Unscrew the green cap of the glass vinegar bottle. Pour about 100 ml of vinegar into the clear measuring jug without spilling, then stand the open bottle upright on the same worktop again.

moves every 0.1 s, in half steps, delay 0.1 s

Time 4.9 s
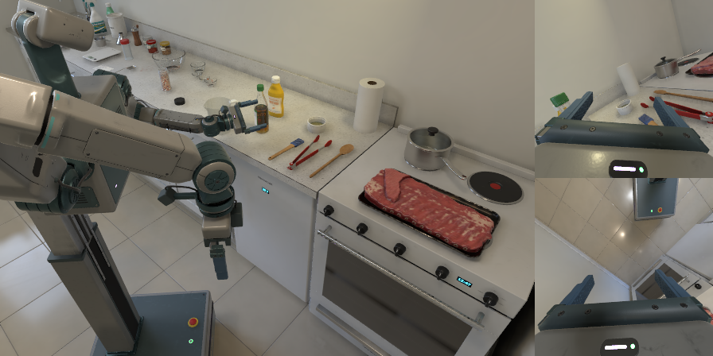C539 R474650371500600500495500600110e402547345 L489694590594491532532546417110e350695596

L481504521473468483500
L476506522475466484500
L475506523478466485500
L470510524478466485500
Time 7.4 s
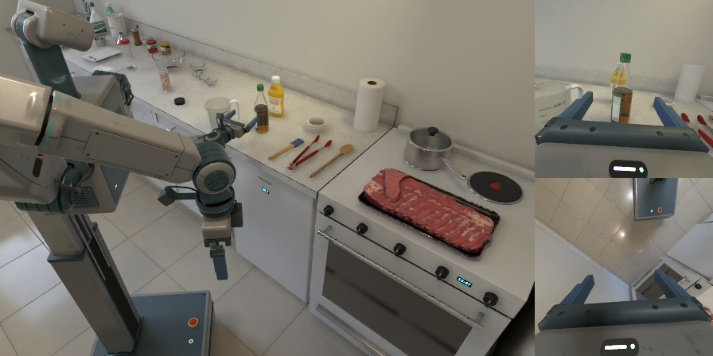C539 R474650370500600500495500600110e402547345 L471702602553492584585500447110e353718568

L519514533495498504500
L527522550491500505500
L539532568488500507500
L545538579485500510500
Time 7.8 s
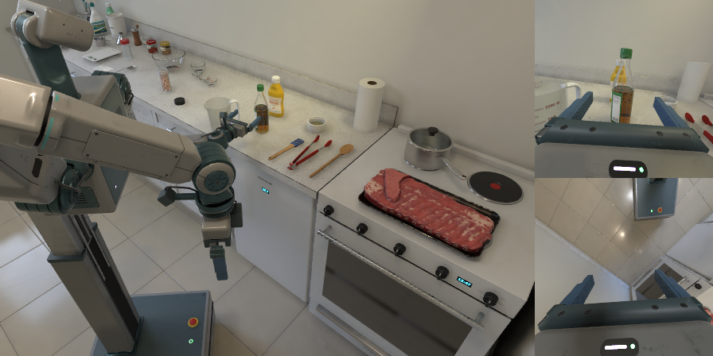C539 R474650370500600500495500600110e402547345 L475705607553495585585500447110e356717571

L548538582485500510500
L545534579486500508500
L542526572489500506500
L535520564
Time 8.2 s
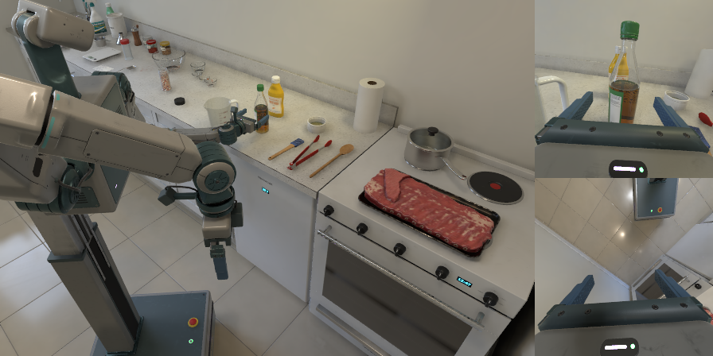C539 R474650371500600500495500600110e402547345 L484712623553506585585500447110e366712581

L528514552497500502500
L522508541
L517502528
L511500517
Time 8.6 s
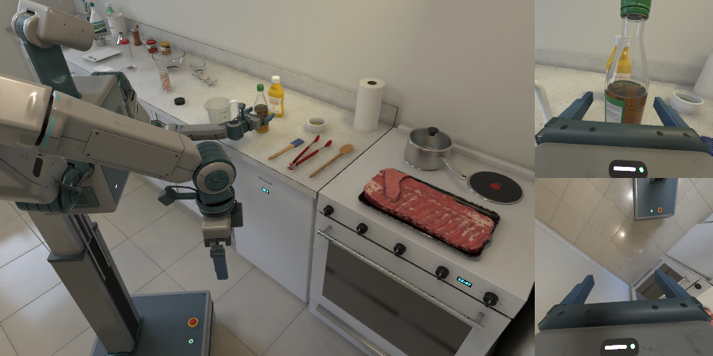C539 R474650370500600500495500600110e402547345 L490715633553508585585500447110e371710583

hold
hold
L497496500
L497496500500500500460
L497496500500500500460
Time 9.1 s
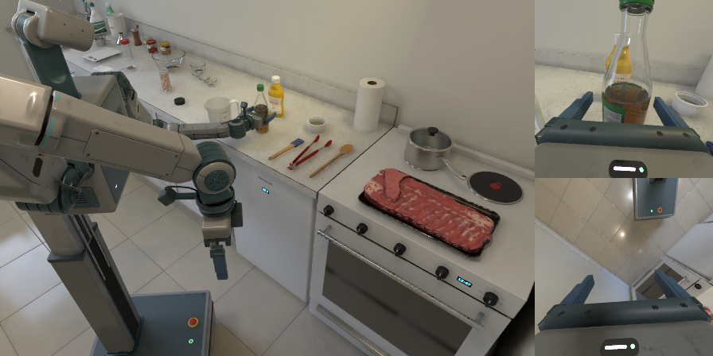C539 R474650370500600500495500600110e401547345 L491715634553508585585500447110e371710583

L499498498500500500460
hold
L499498498500500500460
L497496500500500500460
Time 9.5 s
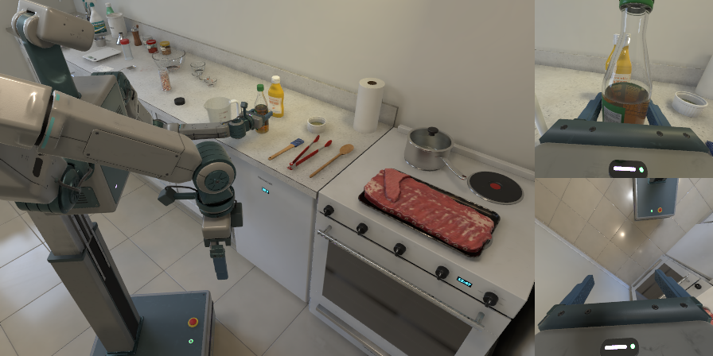C539 R474650370500600500495500600110e402547345 L491715634553508585585501447065e371710583

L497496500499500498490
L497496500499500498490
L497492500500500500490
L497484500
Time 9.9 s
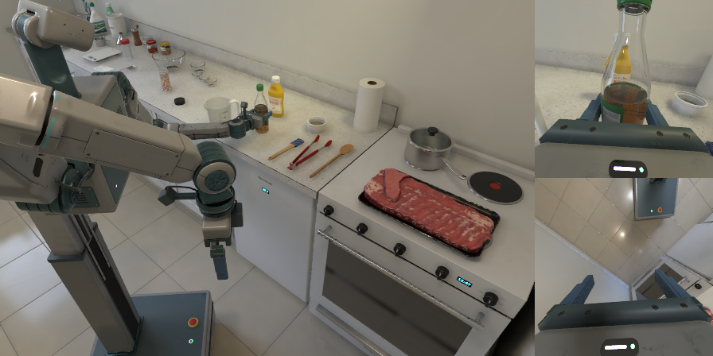C539 R474650371500600500495500600110e401547345 L491715634553509585585500447066e371710583

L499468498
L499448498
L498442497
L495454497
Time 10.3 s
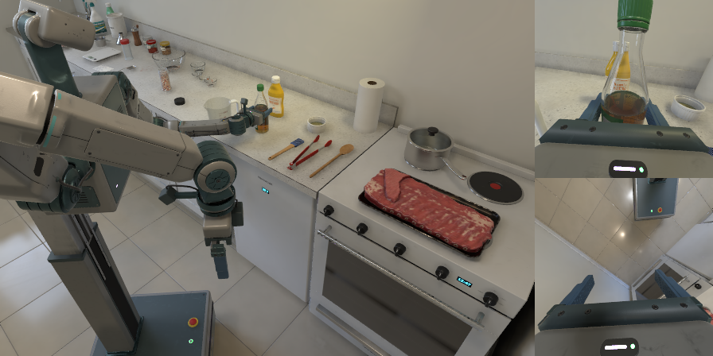C539 R474650371500600500495500600110e401547345 L491710634553509585585500447066e371708585

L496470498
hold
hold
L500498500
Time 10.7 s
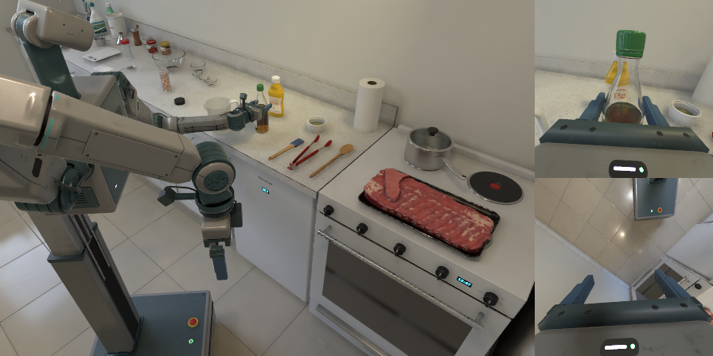C539 R474650370500600500495500600110e402547345 L491705634553508585585501447067e371706588

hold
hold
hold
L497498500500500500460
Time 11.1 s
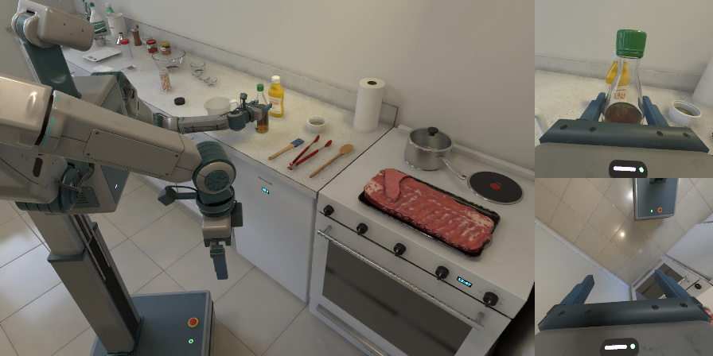C539 R474650371500600500495500600110e402547345 L491705634552508585585500447066e372706588

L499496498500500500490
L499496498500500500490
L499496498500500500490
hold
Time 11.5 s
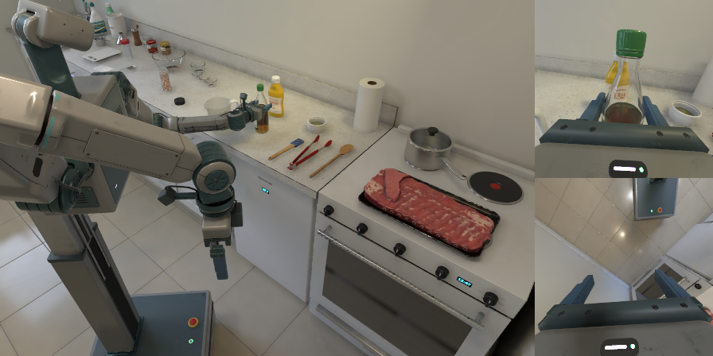C539 R474650371500600500495500600110e402547345 L491705634552509585585500447066e372706588

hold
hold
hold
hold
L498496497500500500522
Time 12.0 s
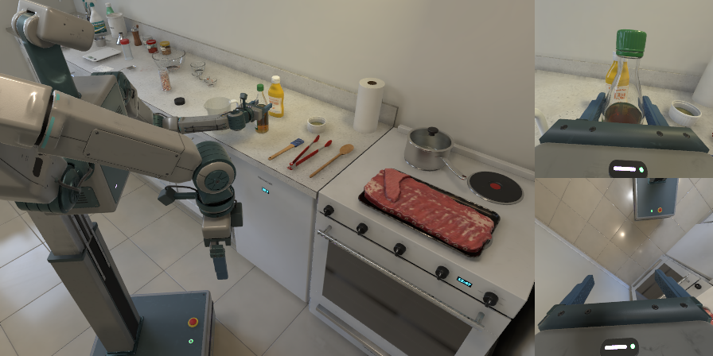C539 R474650371500600500495500600110e402547345 L491705634552509585585501447066e372706588

hold
hold
hold
hold
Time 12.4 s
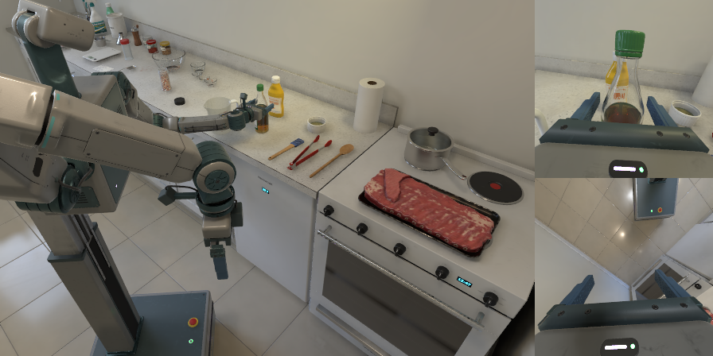C539 R474650371500600500495500600110e402547345 L491705634552509585585501447088e372706588

hold
L498502501
L498512501
L497526500
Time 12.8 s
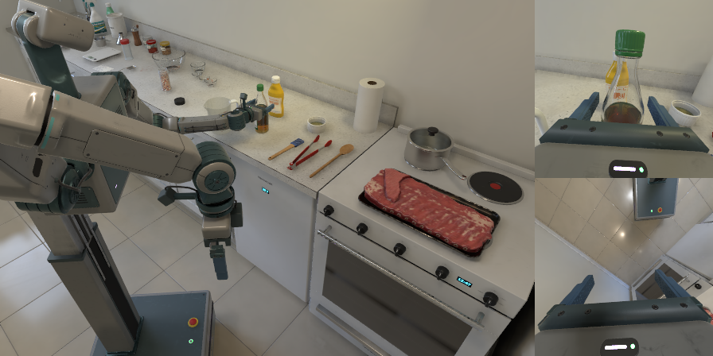C539 R474650370500600500495500600110e402547345 L491706634552509585585501447088e372706588

L499540498
L499544498
L499538498
L499524498
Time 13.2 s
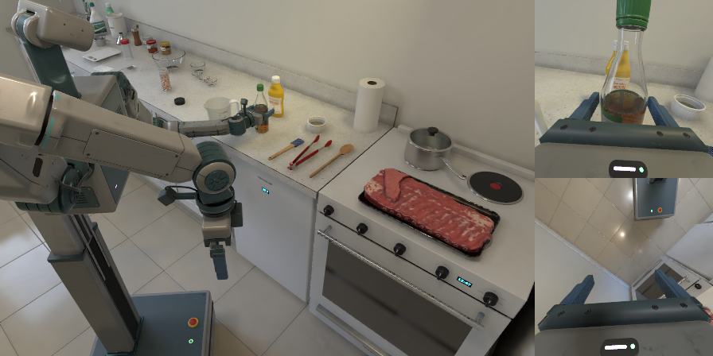C539 R474650370500600500495500600110e402547345 L491713634552509585585501447088e372709585

L497510500
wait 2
L497498500499500498460
L499496498499500498460
L499496498500500500460
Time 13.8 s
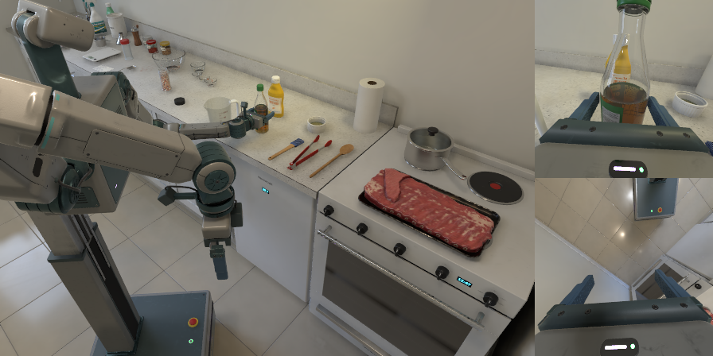C539 R474650371500600500495500600110e402547345 L491715634552509585585500447088e372710583

hold
L497498500500500500460
L497498500500500500490
L497494500500500500490
